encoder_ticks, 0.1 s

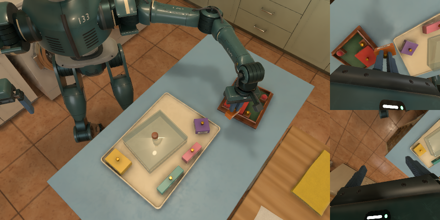R joints 106 42 -73 99 -72 115 -117, 420 -190 1129, 0 0 -100, 0 100 0, 110. L joints 83 71 -76 71 -94 96 -7, 468 537 938, 0 0 -100, -11 -99 0, 11. Torso joints 353. Base. Camera 876 150 1737, -50 14 -86, 25 97 1
3259,2523,1223,3174,1231,3361,721,110,2990,2853,1181,2852,974,3141,1971,11,353,0,0,2048

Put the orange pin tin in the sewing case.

3259,2523,1223,3174,1231,3361,721,110,2984,2881,1188,2776,963,3134,1953,0,353,0,0,2048
